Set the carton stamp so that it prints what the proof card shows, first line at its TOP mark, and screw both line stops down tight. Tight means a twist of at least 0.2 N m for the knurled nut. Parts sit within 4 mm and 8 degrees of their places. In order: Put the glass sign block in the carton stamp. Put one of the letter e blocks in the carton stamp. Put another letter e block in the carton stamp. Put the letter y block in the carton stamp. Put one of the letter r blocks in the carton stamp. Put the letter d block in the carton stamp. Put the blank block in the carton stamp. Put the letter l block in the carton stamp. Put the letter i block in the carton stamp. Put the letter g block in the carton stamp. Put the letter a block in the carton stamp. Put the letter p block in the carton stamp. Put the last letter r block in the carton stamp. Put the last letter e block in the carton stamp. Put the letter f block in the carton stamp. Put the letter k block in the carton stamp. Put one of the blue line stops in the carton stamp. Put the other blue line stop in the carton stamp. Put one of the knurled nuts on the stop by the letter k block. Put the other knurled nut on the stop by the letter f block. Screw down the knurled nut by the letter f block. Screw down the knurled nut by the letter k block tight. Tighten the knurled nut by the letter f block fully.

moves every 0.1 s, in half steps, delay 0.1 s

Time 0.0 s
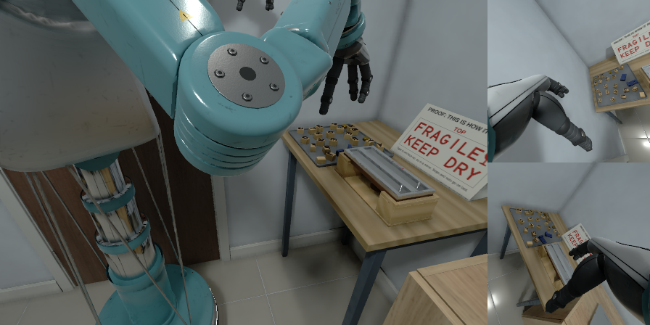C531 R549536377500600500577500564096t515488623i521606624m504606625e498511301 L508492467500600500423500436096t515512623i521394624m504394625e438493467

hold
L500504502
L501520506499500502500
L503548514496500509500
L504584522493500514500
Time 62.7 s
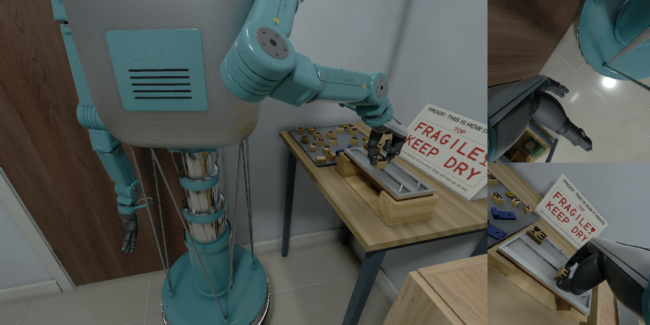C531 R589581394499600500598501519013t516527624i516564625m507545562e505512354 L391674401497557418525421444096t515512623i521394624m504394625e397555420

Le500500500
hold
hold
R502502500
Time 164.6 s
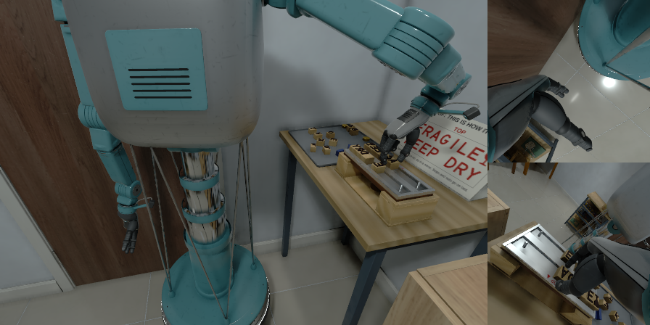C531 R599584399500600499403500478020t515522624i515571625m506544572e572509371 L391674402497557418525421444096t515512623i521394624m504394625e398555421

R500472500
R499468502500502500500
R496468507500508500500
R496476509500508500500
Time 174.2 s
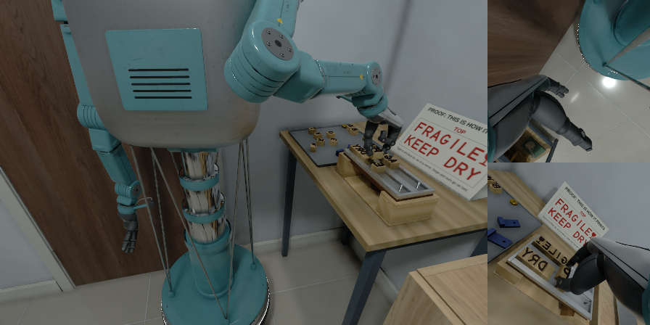C531 R588578400499600500598501518013t515527624i515565625m507545563e507512354 L391674402497557418525421444096t515512623i521394624m504394625e397555420

R500500498
hold
Re501496498
R498502500500498500500e505490495
R496502501500496500500 Le498500492
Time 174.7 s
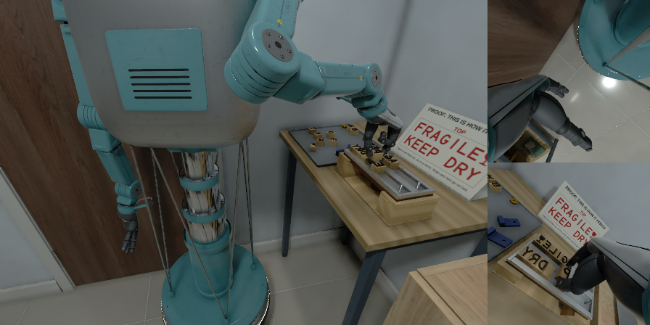C531 R588578400499600499598501518013t515527624i515565625m507545563e507512354 L391674401497557418525421444096t515512623i521394624m504394625e397555421

R496504501e505492495
R499508502 Le499500494
R500512502e506498499
R500516502 Le501498504
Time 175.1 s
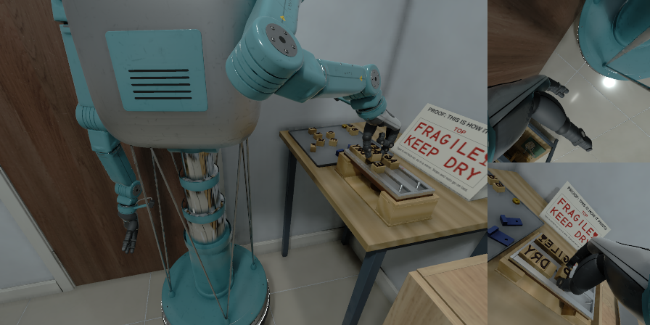C531 R587579400499600499598501520013t515527624i515565625m507545563e508511353 L391674401497557418525421444096t515512623i521394624m504394625e397555419

R500516500e506500499
R498516500e508498498
R500512500 Le500500494
R500512502
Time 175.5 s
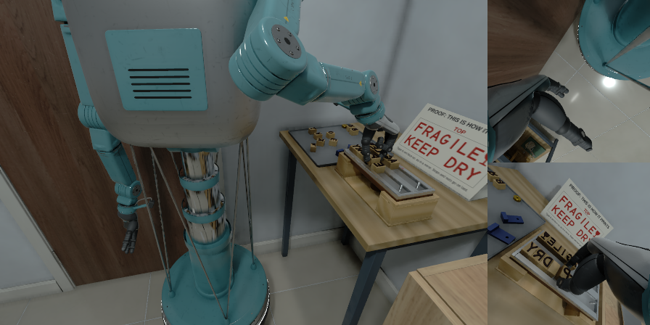C531 R587583400499600499598501520013t515527624i515565625m507545563e509511353 L391674401497557418525421444096t515512623i521394624m504394625e398555422

R500508500e504500499
R500506500 Le498500500
R499504502e505496497
R499502504
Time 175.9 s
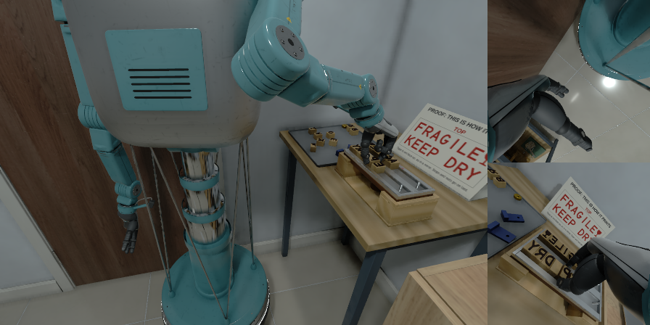C531 R587584400499600499598501520013t515527624i515565625m507545563e510511353 L391674402497557418525421444096t515512623i521394624m504394625e397555420

R499500504
hold
hold
hold
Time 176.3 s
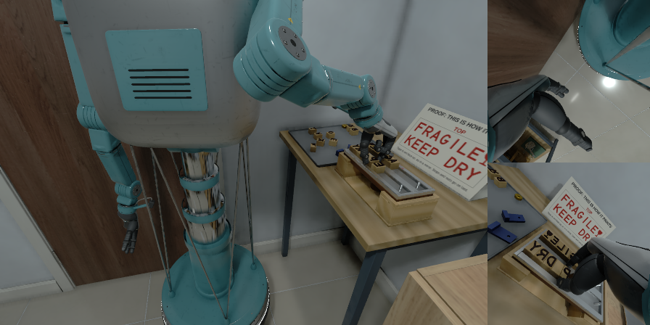C531 R587585401499600499598501520013t515527624i515565625m507545563e511511353 L391674401497557418525421444096t515512623i521394624m504394625e397555420

Rt500506499i501493499
Rt501500500i500499500
Rt500499500i500501500
Rt500498500i500501500
Rt500498500i500502500
Rt500497500i500503500
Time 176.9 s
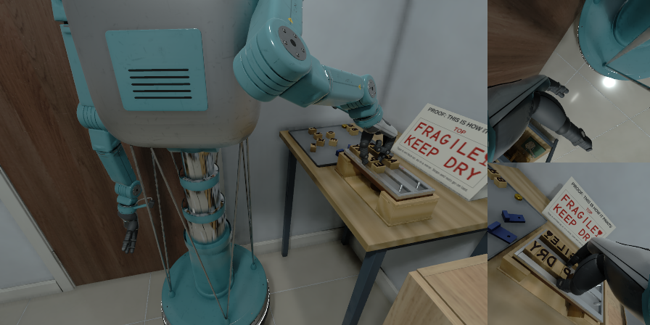C531 R587585401499600499598501520015t515525624i515567626m507545563e511511353 L391674402497557418525421444096t515512623i521394624m504394625e397555420

hold
Rt500499500i500503500m500499503
Rm500499506
Rm500500507
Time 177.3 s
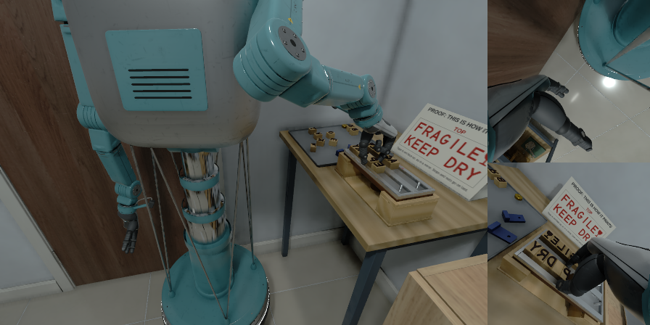C531 R587585401499600499598501520019t515523624i515570626m507545563e511511353 L391674402497557418525421444096t515512623i521394624m504394625e397555420

Rm500500506
Rm500500502
Rt500499500m499500502
Rm499500502
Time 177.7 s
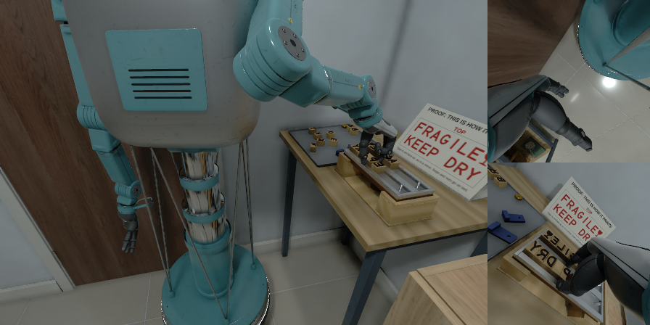C531 R587585401499600499598501520020t515523624i515571626m506544571e511511353 L391674402497557418525421444096t515512623i521394624m504394625e397555420

hold
R500494500m500500502
R500486498m500500502e492496500
R500476498e488498501 Le500500498
R500470500e486498502
R501466506m500500501
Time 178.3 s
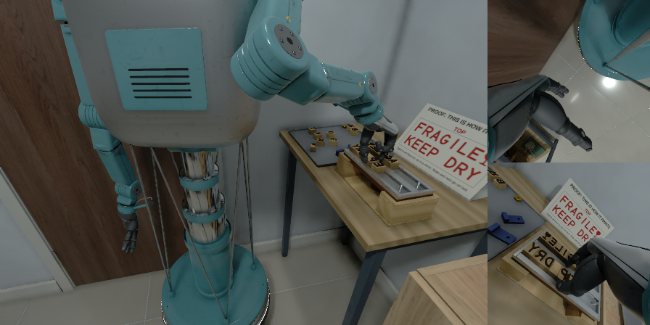C531 R587582401499600499598501520020t515522624i515572626m506543573e509511353 L391674402497557418525421444096t515512623i521394624m504394625e397555421

R504466515
R505476519502500500500
hold
hold
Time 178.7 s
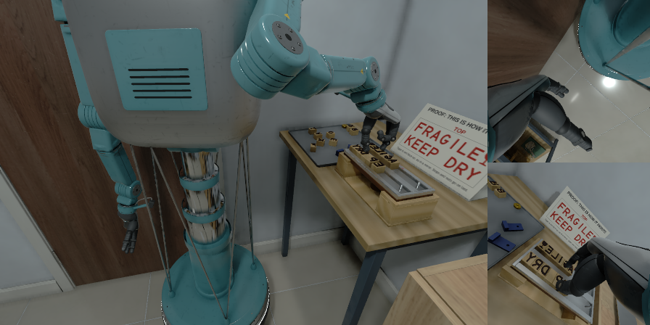C531 R587575404499600500598501520020t515522624i515572626m506543574e510510352 L391674402497557418525421444096t515512623i521394624m504394625e398555421

R500500500
hold
R505500521500502500500t500495500i500504499e519510501
R515500558502502501500e558522502 Le498500490
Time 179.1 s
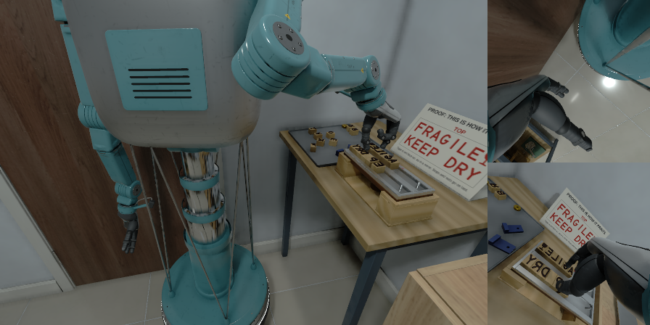C531 R588575404499600500598501520020t515522624i515572626m506543574e510510352 L391674402497557418525421444096t515512623i521394624m504394625e398555421

R522502585504502501500i500504500e583538510
R524504593504504501500
R521502592504504501500
R521500592504504501500
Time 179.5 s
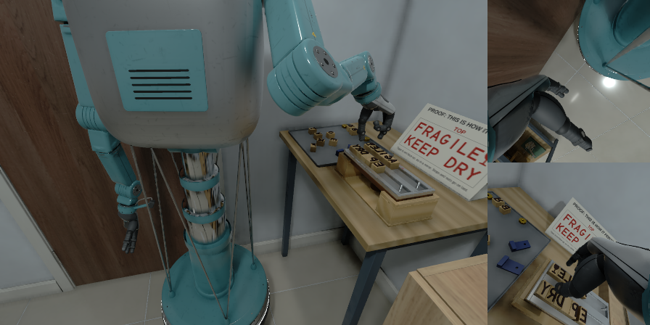C531 R592576422499600503598501518027t514518624i515576626m506543574e524519355 L391674402497557418525421444096t515512623i521394624m504394625e397555419

R523500589506504500500e564560556
R523506589 Le501500506
R520512588504502501500
R519520590504504501500
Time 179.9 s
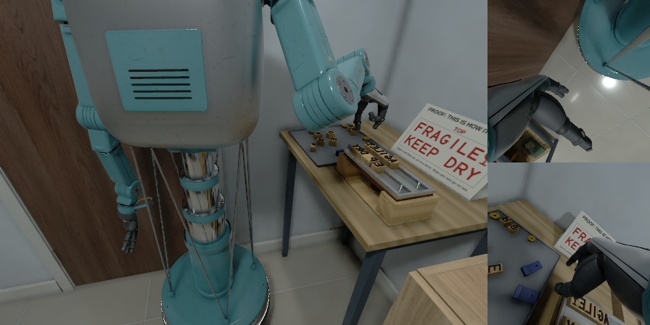C531 R597577441498600506599501515027t515518624i515576626m506543574e537532367 L391674401497557418525421444096t515512623i521394624m504394625e397555420

R521526590506504500500
R522528587506504500500
R522528585e534530576
R522526585504502501500
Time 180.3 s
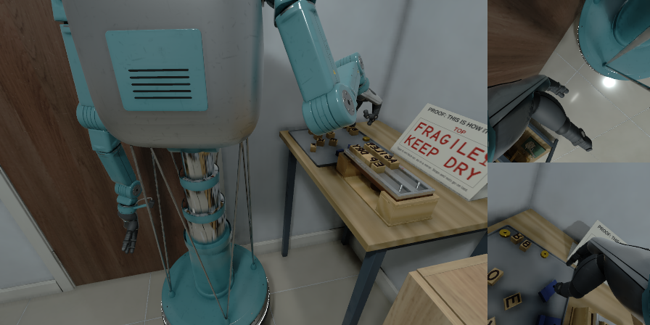C531 R601582460497599510599501512027t514518624i515576626m506543574e546542384 L391674401497557418525421444096t515512623i521394624m504394625e397555420

R522526587506504500500
R519526588506504500500
R519526588
R520526588504502501500e520510579
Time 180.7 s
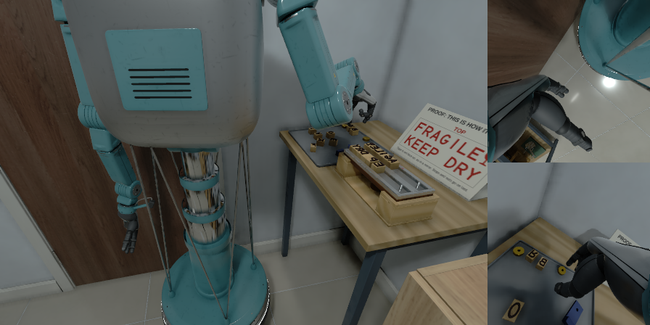C531 R605588479497599514599502510027t514518624i515576626m506543574e551548401 L391674402497557418525421444096t515512623i521394624m504394625e397555421

R519524582506504500500
R516522572
R512522553504502499500
R507526529
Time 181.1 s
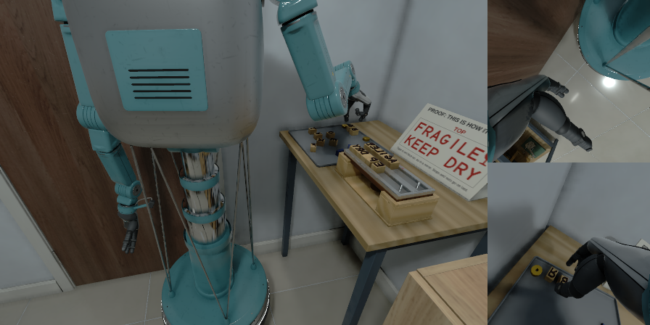C531 R609593496497599516600502508027t515518624i515576626m506543574e554549418 L391674401497557418525421444096t515512623i521394624m504394625e397555420

R502524510
R500512502
hold
hold
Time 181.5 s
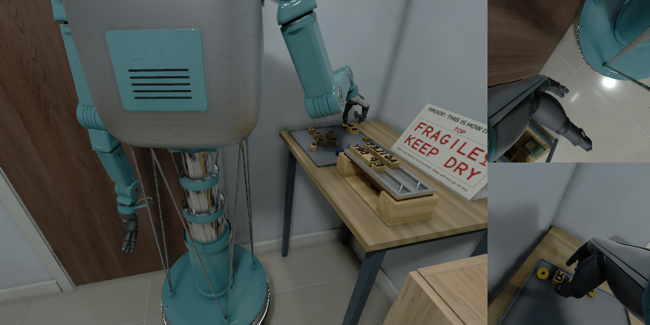C531 R610597498497598517600502508027t515518624i515576626m506543574e554549422 L391674401497557418525421444096t515512623i521394624m504394625e397555420

hold
R502506500
R502514500
R500520500
R500522500
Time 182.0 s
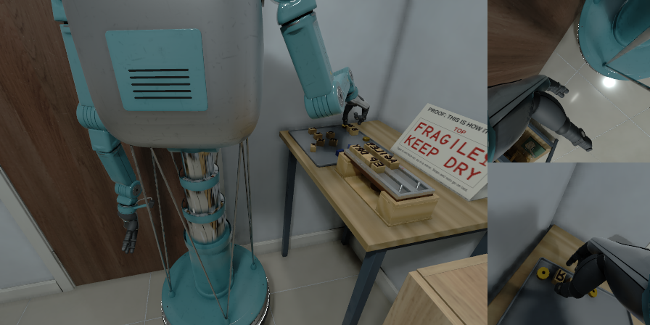C531 R610599498497598517600502508027t515518624i515576626m506543574e554549422 L391674402497557418525421444096t515512623i521394624m504394625e397555420

R500518500
R500516500
R500510500
R500506500
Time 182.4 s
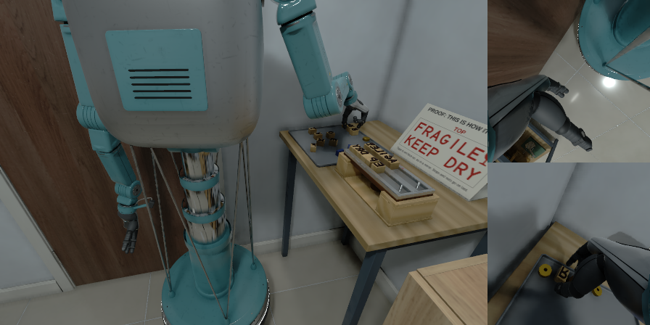C531 R610602498497598517600502508027t515518624i515576626m506543574e553550422 L391674402497557418525421444096t515512623i521394624m504394625e397555420

hold
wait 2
Rt500505501i500494500
hold
Ri500494500
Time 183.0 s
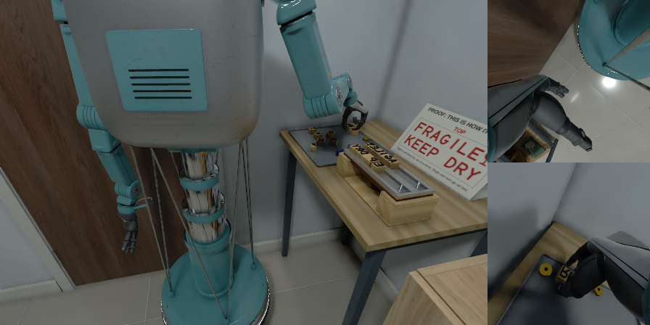C531 R610603498497598517600502508026t515518624i515575626m506543574e553550423 L391674402497557418525421444096t515512623i521394624m504394625e397555420

Rt500506500i500494500
Rt500506500i500494500
Rt500506500i500494500
Rt500506500i500493500
